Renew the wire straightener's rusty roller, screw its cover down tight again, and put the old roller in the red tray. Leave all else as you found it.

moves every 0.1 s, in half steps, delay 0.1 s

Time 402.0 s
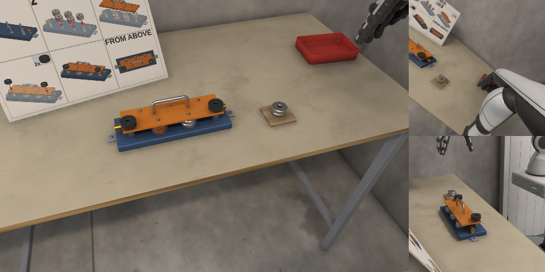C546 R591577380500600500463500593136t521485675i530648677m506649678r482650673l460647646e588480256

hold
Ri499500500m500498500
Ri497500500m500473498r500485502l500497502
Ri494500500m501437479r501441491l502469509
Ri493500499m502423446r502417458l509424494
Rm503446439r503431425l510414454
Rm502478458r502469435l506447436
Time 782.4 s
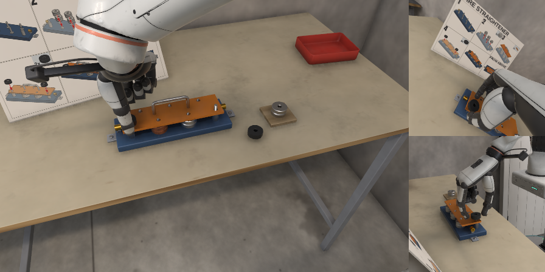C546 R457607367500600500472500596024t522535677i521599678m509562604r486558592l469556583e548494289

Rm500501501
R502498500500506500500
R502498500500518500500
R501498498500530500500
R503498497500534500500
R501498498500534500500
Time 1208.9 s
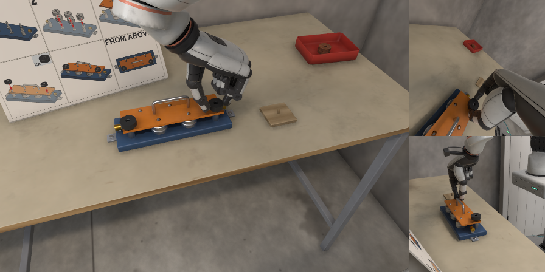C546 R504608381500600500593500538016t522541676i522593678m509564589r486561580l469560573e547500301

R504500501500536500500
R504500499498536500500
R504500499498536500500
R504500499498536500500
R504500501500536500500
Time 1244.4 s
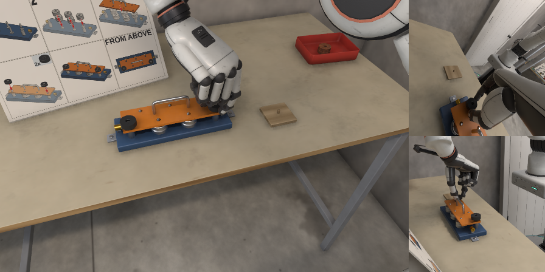C546 R503608381500600499580499441015t520541676i522590677m509564589r486561579l469559572e540521320

Rt501498500i500502500
Rt501498500i500502500
Rt501497500i500504500
R504498499t502494500i500506501m500498507r500498506l501498505
Rm500499508r500498505l500498505
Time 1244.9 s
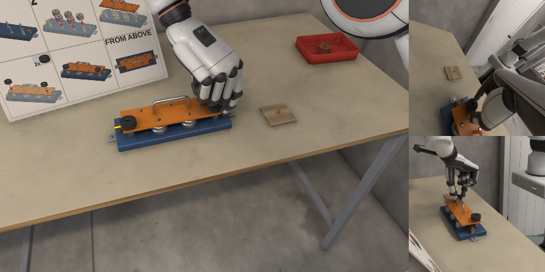C546 R504608381500600500580499441020t520537677i522594677m509564589r486561579l469559572e540521320

Rt501497500i500503500m500499508r500497509l501497508
Rm499501506r500499506l500499505
Ri500501500m499502505r500500505l500500504
Rm500500503r500500503l501500502
R504498499500498500500m500500503r500500503l501500502
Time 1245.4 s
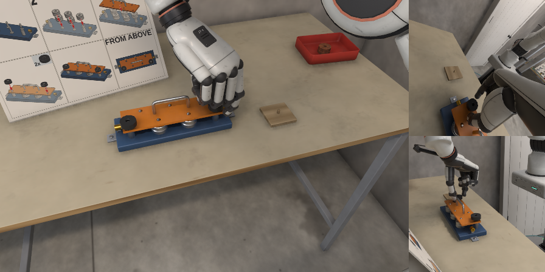C546 R504608381500600500580499441027t521533677i522599678m509563599r486558589l469556581e540521320

R504498501500494500500l501500502
R504498501500486500500m500500503r500499502l500500502
R504498501502480500500l500499502
R502498500502474501500m500499502
R502496500500468502500
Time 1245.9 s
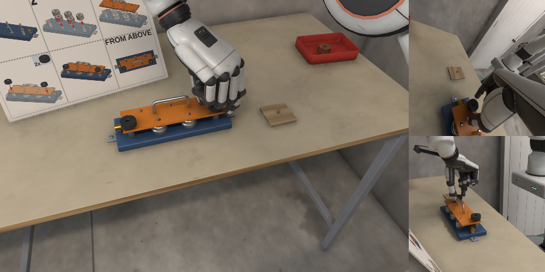C546 R504608381501600500586499449028t521533677i522600678m509563604r486557593l469556584e540519319

R504496499500466500500m500499501
R502496501500468500500
R502498500500468500500
R504498499502468500500
R504498499502468500500
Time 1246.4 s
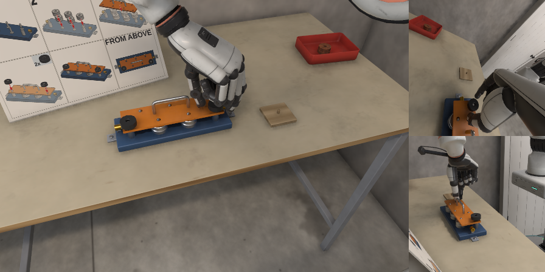C546 R504608382500600500597500474027t521533677i522600678m509562605r486557594l469555585e541513313

R502498501502466500500
R502498501502466500500
R504496499500466500500
R504496499500466500500
R502496501502468500500
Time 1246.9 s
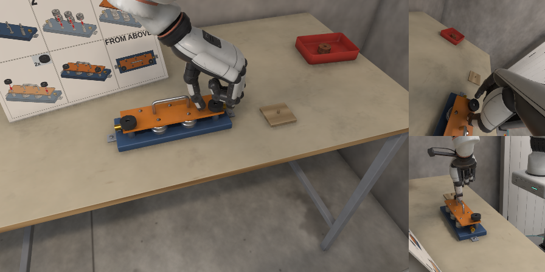C546 R504608382500600500600500506027t521533677i522600678m509562605r486557594l469555585e543507307

R502498501502468500500
R504496501500468500500
R504498499500466500500
R504496499502466501500
R502496500502470501500
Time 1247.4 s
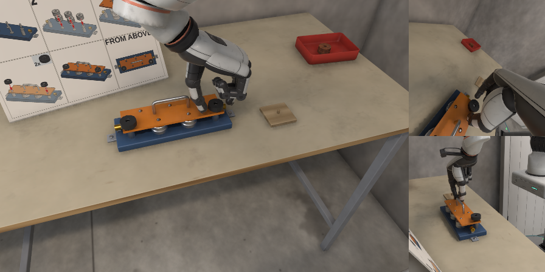C546 R505608382500600500591500540027t521533677i522600678m509562605r486557594l469555585e547501302

R502496500500474500500
R504498499500480500500
R504498499502488500500
R504498499502494500500
R501498498
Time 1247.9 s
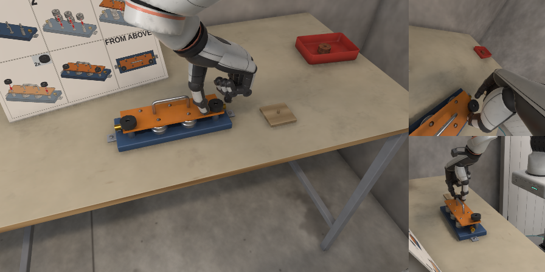C546 R505608382500600500580500559027t521533677i522600678m509562605r486557594l469555585e551496298

R501498498500500502500
Rt500501500i500499500
Rt500507500i500493500
Rt500512500i500488500
Rt500512500i500487500
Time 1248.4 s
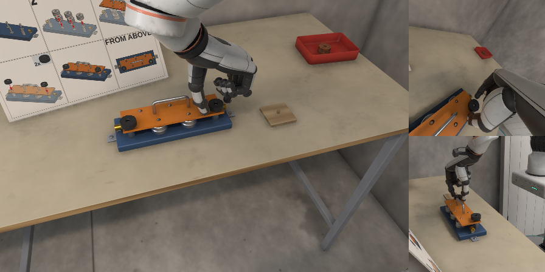C546 R504608382500600501580500560024t521535677i522598678m509562605r486557594l469555585e551496297

Rt500501499i500499499
Rt501509497i501491497m500500498r500500498l501501498
Rt502521493i503481493m500499495r500500496l501501496
Rt503529491i504474491r500500496
Rm500500495r500500496l501501496
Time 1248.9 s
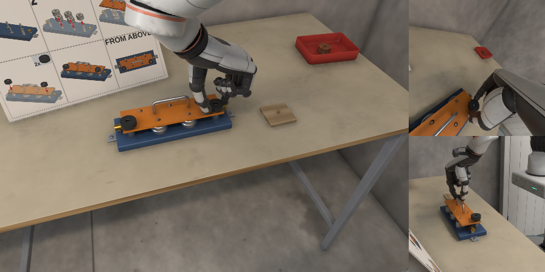C546 R504608382500600501580500560016t521539676i522591678m509562603r486557592l470556583e551496297

Rt503530491i505473491m500500495r500500496l501501496
Rr500500496
Rm500500496r500501496l500501497
R502496501m500500496r499501496l500501497
hold
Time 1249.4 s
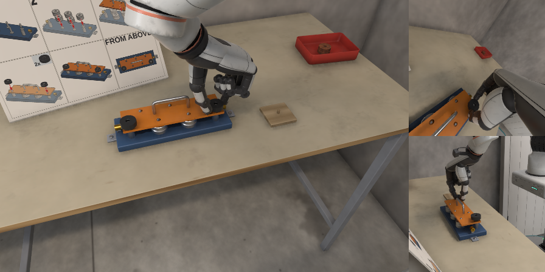C546 R504608382500600501580500560015t521540676i524591678m509561596r486557585l470557577e551496297

R502496501500500500500m500501496r499501497l500501497
R504496501500502500500
R504496501500504500500
R502496501500508500500m500502498r500502498l500501499
R502496501500512500500
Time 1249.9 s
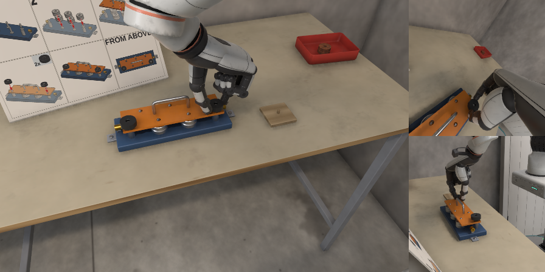C546 R505608382500600500581500559015t521540676i524590678m509562590r486558581l469559573e550496298

R502496501500512500500
R502496501500512502500
R504496501500514502500
R502496501500514500500t506530490i502473490r500501499
R502496501500514500500
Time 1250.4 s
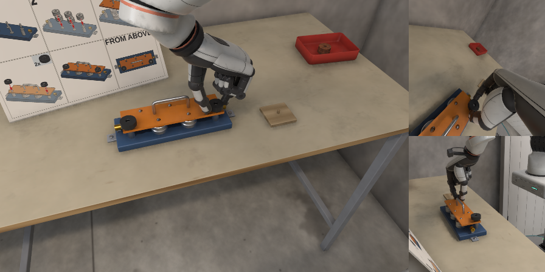C546 R504608382499600500587500549016t519540676i524590678m509564589r486560580l469560573e549498300

R504496501500514500500
R504496499500514500500
R504496499500514500500t509531490i504475491
R502498500500516500500
R502498500500516500500
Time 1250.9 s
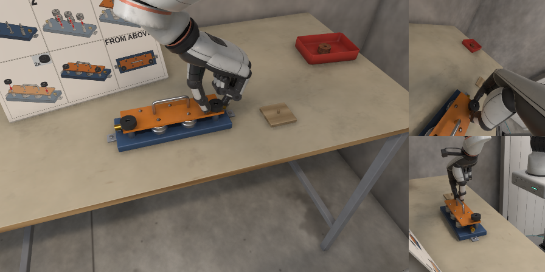C546 R504608382500600501593500537016t518540676i522589677m509564589r486561579l469560572e546501302

R504496499500514500500
R504496499500514500500
R504498501500514500500
R504496501500516500500t511530490
R504496499500516500500
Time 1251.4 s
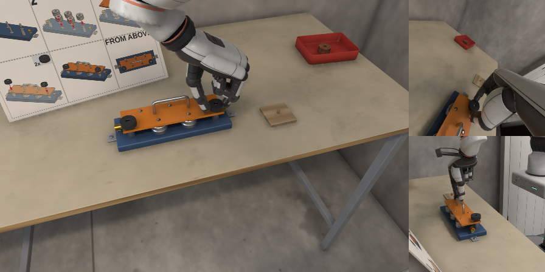C546 R504608382500600501597500525016t518540676i522589677m509564589r486561579l469560572e545504304

R504496499498514500500
R502496501498514500500
R502496501500516500500
R504496499500516500500
R504496499500512502500
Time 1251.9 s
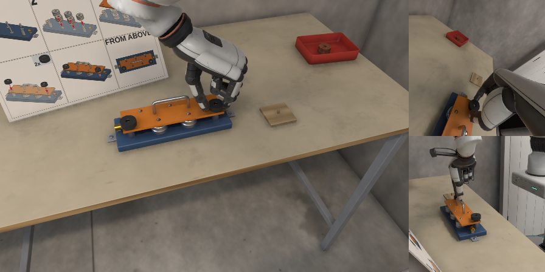C546 R504608382500600500599500512015t519540676i522590677m509564589r486561579l469560572e543507307

R504496499500510502500
hold
R504496499500506500500t511531491
R504496499500506500500
R504496499500508500500
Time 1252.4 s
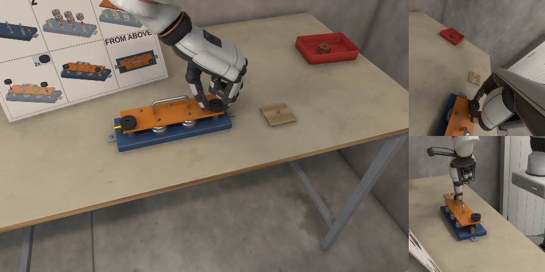C546 R504608382500600500600500506016t518540676i522589677m509564589r486561579l469560572e543508308

hold
R502498500500506500500t512531490i504476492
R502498500500506500500
R502498500500508500500
R504498499500508500500
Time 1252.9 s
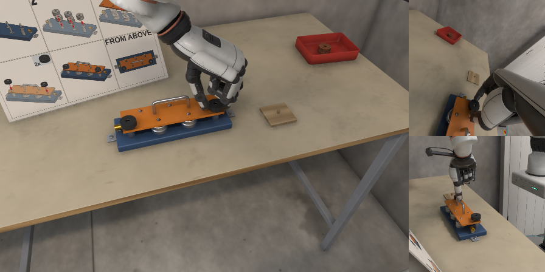C546 R504608382500600500600500501015t519540676i522590677m509564589r486561579l469560572e542509309

R504498499500506500500
R502498501500508500500
R502498501500514500500
R502498500500516500500t513531490
R504498499500516502500
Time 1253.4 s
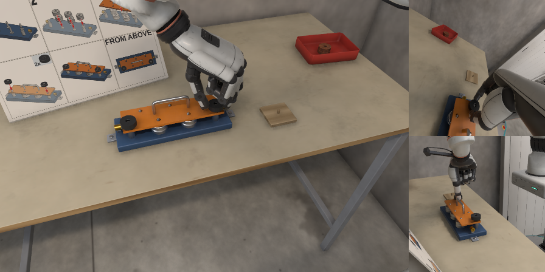C546 R504608382501600501600499494015t518540676i522590678m509564589r486561579l469560572e541510311

R504498499500516502500
R504498499498516500500
R502498500498514500500t514531490
R502498500500510500500
R502498500500508500500
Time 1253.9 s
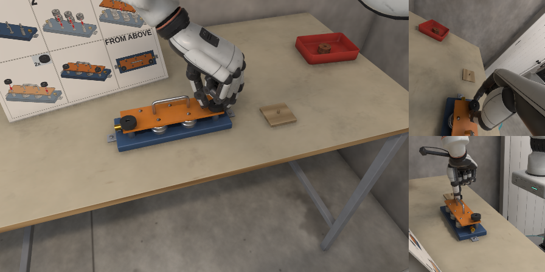C546 R504608382500600500598500482015t519541676i523590678m509564589r486561579l469560572e541513313

hold
R502498500500506502500
R503498497500508502500
R501498498500508500500
R502498500500508500500t515531490
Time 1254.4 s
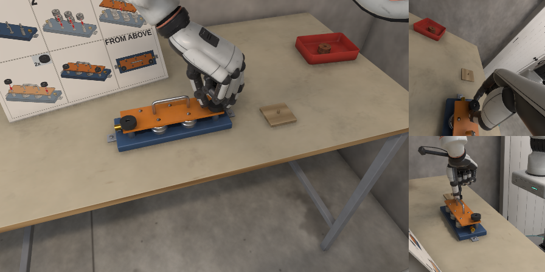C546 R504608382500600500597500478016t519540676i523590678m509564589r486561579l469560572e541514314

R502498500500508500500
hold
R502498500500506502500
R502498500500508502500
R502498500500508500500
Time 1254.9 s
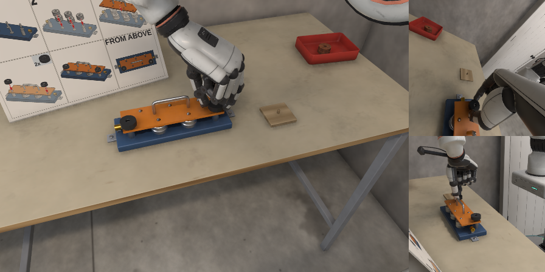C546 R504608382500600500597500474015t520541676i523590678m509564589r486561579l469560572e540515314

R502498500500508500500
R504498499500508500500
R504498499500508500500
R502498500500508502500
R502498500500508502500
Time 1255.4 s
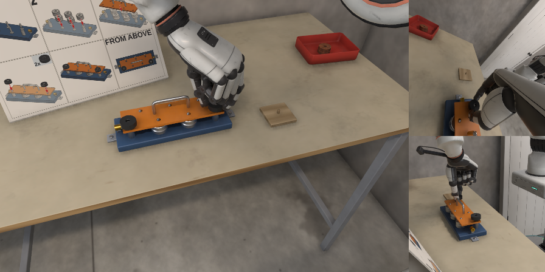C546 R504608382501600500595499470016t520541676i523590678m509564589r486561579l469560572e540516315

R504498499500508500500
R502498500500508500500
hold
R504498499500508502500
Rt516531489
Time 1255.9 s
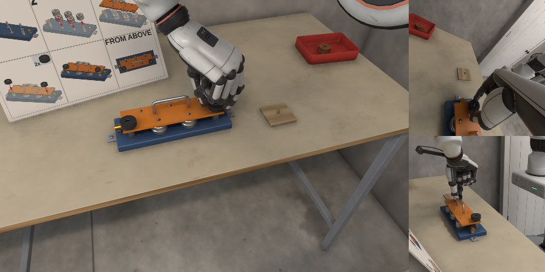C546 R504608382500600501594500466016t520541676i523590678m509564589r486561579l469560572e540516316

R502498500500508500500
hold
R504498499500498500500
hold
hold
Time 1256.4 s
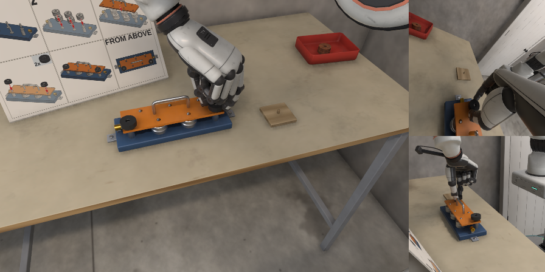C546 R504608382501600500594500465015t521541676i523590678m509564589r486561579l469560572e540516316

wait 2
Rt511522494i502482495
Rt503506499i500495499
Rt500499500i500501500
Rt501499500i500501500
Rt502499500i500502500
Rt502499500i500502500
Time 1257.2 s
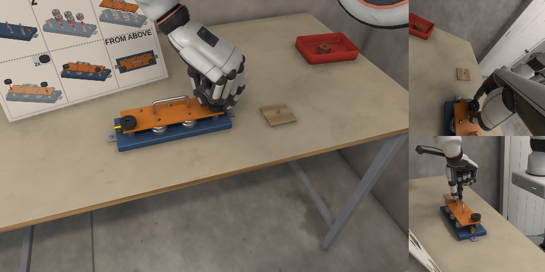C546 R505608382500600501594500465019t520538677i523592678m509564589r486561579l469560572e540516316

Rt501495500i500507500m500499503r500499502l500499502
Rt500494500i499506500m500498509r500498506l501497504
Rt500496500m500497511r500498505l501497508
Rt500499500m499499510r500498509l501499504
Rt500501500m499500507l500500502
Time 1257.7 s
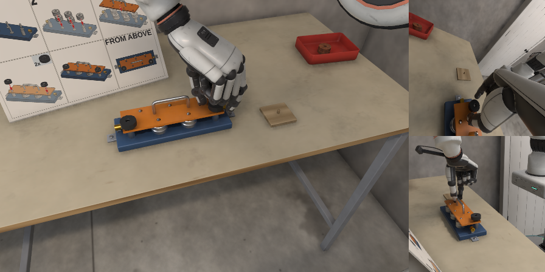C546 R505608382500600501594500465027t521532677i522599678m509561599r486558585l469557578e540516316

Rm500500503r500499506l500500502
Rm500500503
Rr500500503l500500502
Rl500500502
R502496500l501500502
R501488498
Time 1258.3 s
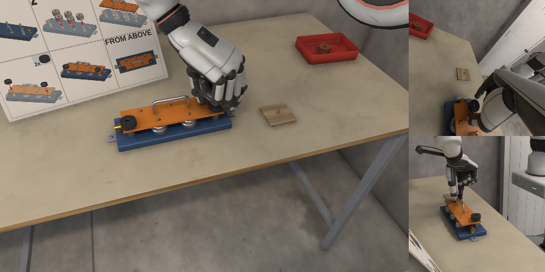C546 R505608382500600501594500465026t521533677i522600678m509561605r486557593l469557582e540516316

R501478498l501499502
R503468497
R503462497
R504454499500498500500
R506448500500492500500t500497500i499503500
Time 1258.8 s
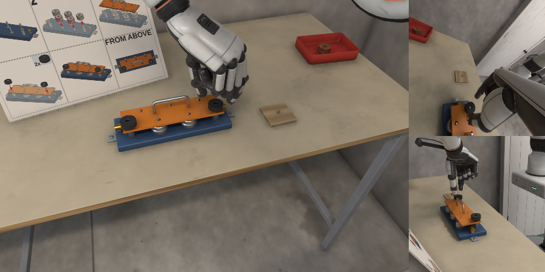C546 R505602382500600501594500465026t521533677i522600678m509561605r486557594l470556584e541514315

R512442499500480500500t500491500i499509500
R521442495500468500500t500486500i499514500
R535448491500464500500t500483500i500516500
R545454489500464500500t500483500i500517500
R552460487500464500500t500483500i500517500
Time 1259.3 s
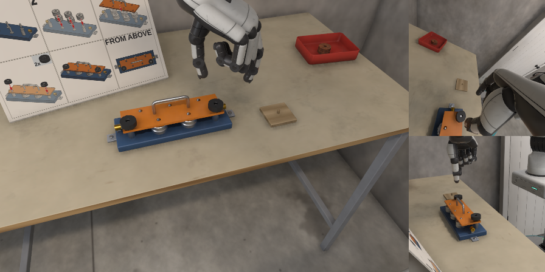C546 R510586381499600501599501489051t521516677i521617678m509561605r486557594l470556584e547504307

R556464486501464498500t500483500i500517500
R555468488501466498500t500487500i500512500
R551472489500468498500
R543478491500474498500
R535482493501478498500
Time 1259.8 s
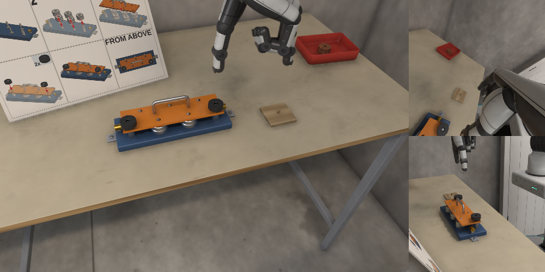C546 R523578378499600500598501522083t521495677i521637678m509561605r486557594l470556584e561490294

R525486494502484500500
R521488493500488500500
R513492495500494498500
hold
hold
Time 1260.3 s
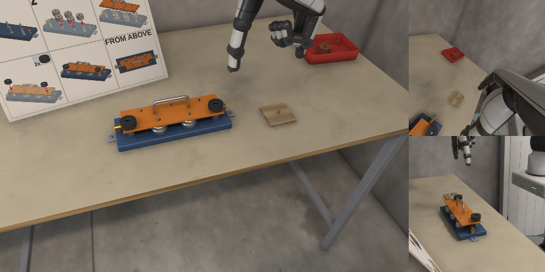C546 R528575376499600500594500533083t521495677i521637678m509561605r486557594l470556584e568486287

hold
hold
R502498501
hold
hold
hold
